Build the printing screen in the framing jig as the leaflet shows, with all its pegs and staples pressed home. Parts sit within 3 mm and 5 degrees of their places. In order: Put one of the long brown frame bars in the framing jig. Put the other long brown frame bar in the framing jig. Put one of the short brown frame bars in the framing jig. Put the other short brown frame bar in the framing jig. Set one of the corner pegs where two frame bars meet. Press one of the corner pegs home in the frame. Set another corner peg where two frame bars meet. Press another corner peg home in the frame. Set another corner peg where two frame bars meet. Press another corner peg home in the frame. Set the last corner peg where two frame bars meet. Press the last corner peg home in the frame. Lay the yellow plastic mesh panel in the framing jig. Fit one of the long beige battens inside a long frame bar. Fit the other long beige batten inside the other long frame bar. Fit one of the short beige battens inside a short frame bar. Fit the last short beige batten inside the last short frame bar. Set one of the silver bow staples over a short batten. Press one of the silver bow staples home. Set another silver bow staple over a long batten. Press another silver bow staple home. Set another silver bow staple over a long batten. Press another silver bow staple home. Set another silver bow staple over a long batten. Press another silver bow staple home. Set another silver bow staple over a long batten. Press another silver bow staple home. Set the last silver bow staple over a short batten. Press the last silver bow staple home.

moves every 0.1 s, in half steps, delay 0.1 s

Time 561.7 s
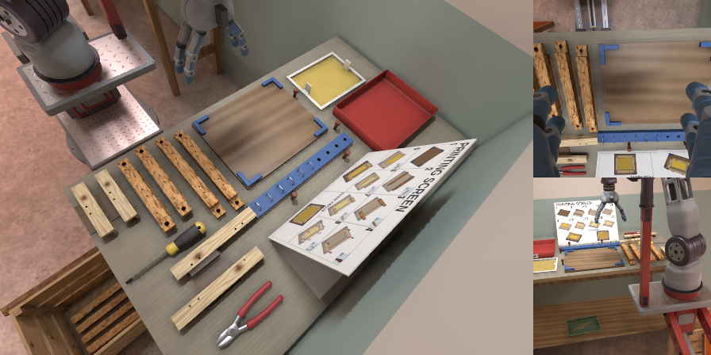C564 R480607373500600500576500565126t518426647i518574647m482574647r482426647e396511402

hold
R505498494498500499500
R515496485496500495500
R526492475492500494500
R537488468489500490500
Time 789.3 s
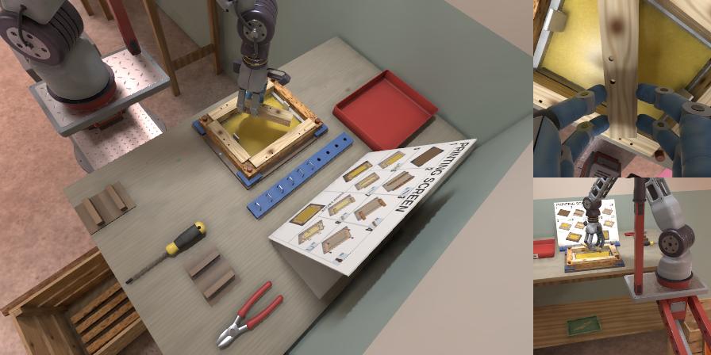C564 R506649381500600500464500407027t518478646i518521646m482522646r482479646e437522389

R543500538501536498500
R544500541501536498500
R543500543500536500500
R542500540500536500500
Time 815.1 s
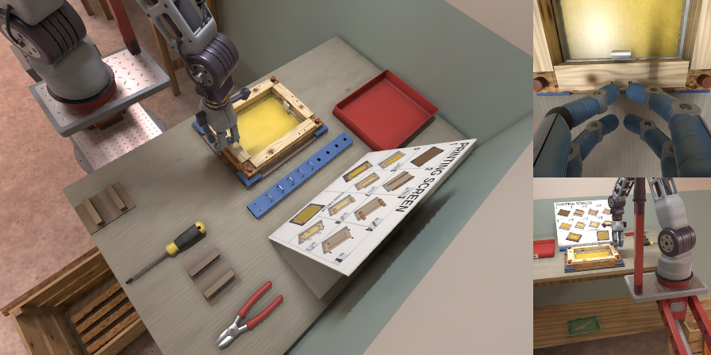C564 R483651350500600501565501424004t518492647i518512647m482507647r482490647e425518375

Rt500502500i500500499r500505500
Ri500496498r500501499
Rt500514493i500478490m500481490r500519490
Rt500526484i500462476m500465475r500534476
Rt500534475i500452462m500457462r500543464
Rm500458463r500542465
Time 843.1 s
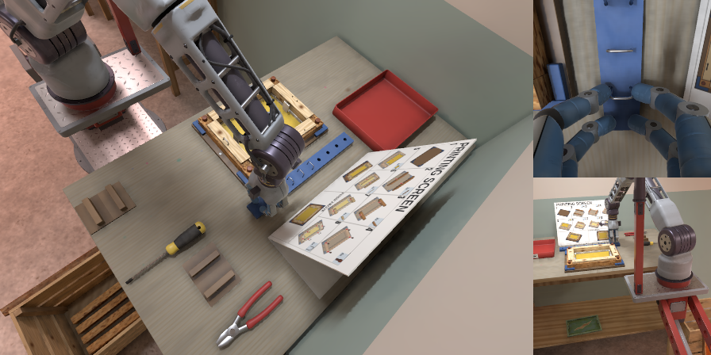C564 R513664311500600500565500424020t518482647i518518647m482514645r482485645e450544352

R499492502t500502499r500498501
Ri500497499m500502500
Ri500497499
hold
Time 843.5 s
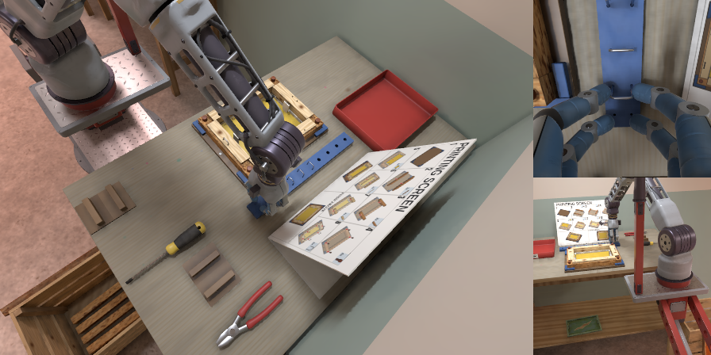C564 R513663312500600500565500424021t518481646i518518647m482516646r482483646e449543352

Rt500504499i500495498m500498499r500502499
Ri500494498m500497499r500503499
R500490500
R500476500
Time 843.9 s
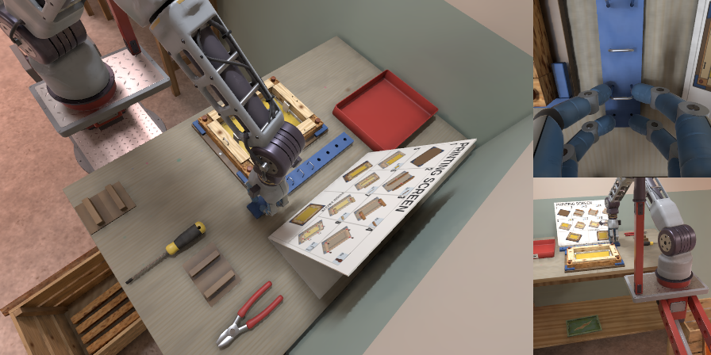C564 R513662312500600500565500424020t518482646i518518646m482514645r482485645e449543352

R502462501500498500500
R503454504500494500500
R503456508500486500500t500503499i500496499m500501500r500499500
R504466514500476500500m500501501r500498501
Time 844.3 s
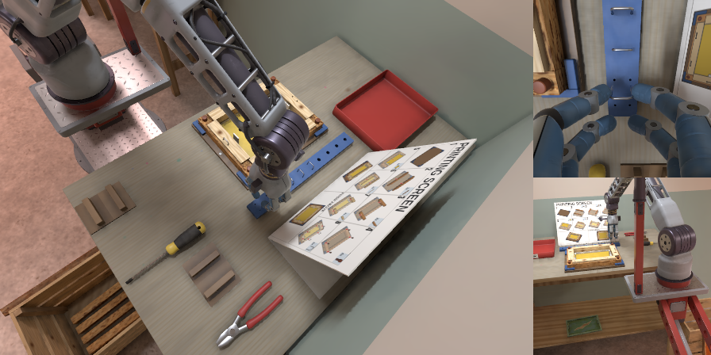C564 R514653312500600500568500427020t518482646i518518646m482514645r482486645e446539354

R505476516500468500500t500502500i500497500m500502501
R504482518502464501500
R503488520502464501500i500497499r500498500
R505494521500466500500t500502499m500501500
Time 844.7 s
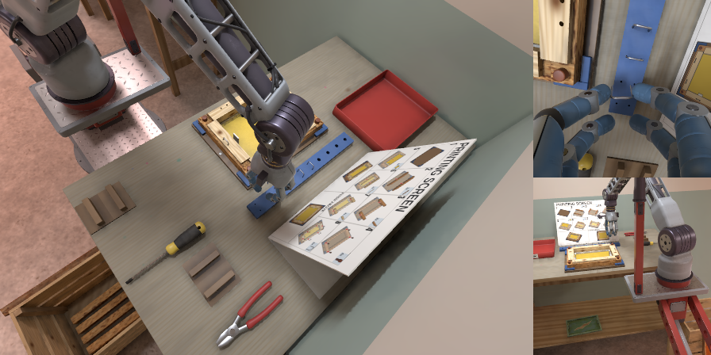C564 R515649316500600501584500446021t518482647i518518647m482515646r482484646e445537357

R504498522500466500500
R504500522500466500500t500501499i500498499
R504500522500466500500m500501500r500499500
R504498522500466500500t500503499i500496499m500499500r500501500
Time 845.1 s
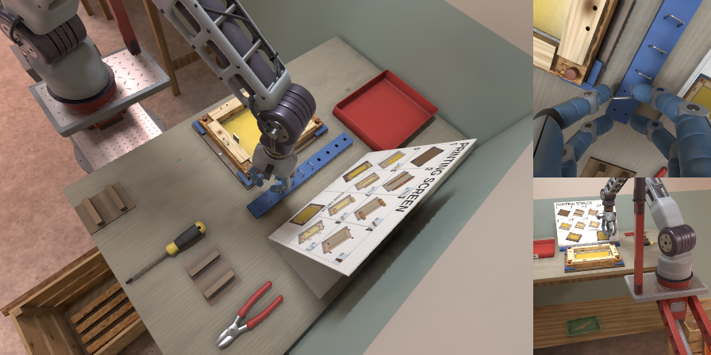C564 R515649321500600500595500468021t518481646i518518647m482516646r482482646e446536360

R504500522500464500500t500504499i500494498m500497499r500503499
R504500522500464500500
R504500522500466500500t500504499
R505500525500466500500
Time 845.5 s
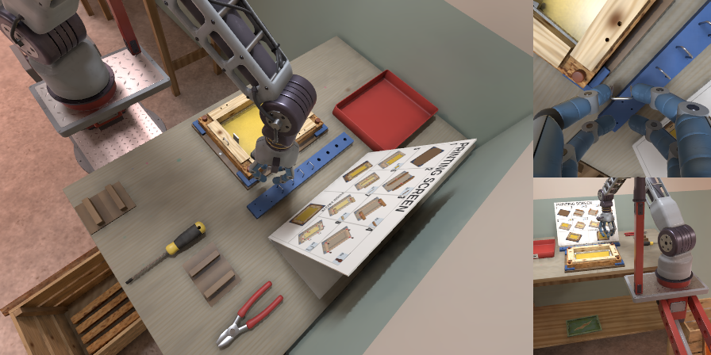C564 R516649326500600500600500494020t518482646i518518646m482514645r482485645e446535362

R505500525500466500500i500495499
R505500525500464500500
R504500522500464500500t500503499i500496499
R505500521500466500500t500502499m500501500r500499500
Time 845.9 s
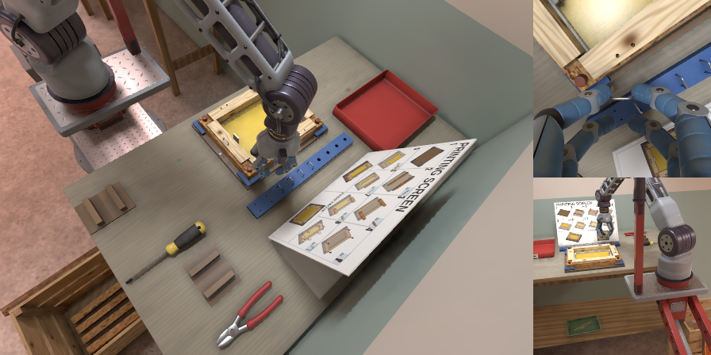C564 R517649331500600500598500520020t518482646i518518647m482513645r482485645e446534365

R505500521500466500500i500497499m500502501r500498501
R506500523500466500500
R504500522500466500500i500496499r500500501
R502500522502466501500t500503500i500495499m500499500r500501500
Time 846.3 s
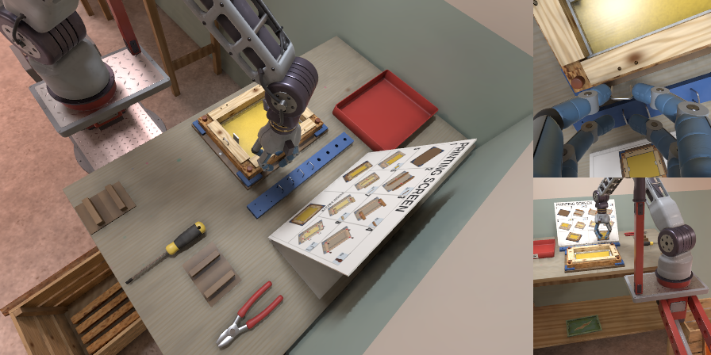C564 R518649335500600500590500543020t518482646i518518647m482515646r482483646e446534367

R503502520502468501500t500503499
R503504520501470498500t500503499i500496499
R502506517501476498500i500497499m500501500r500499500
R502510514500484500500t500502499
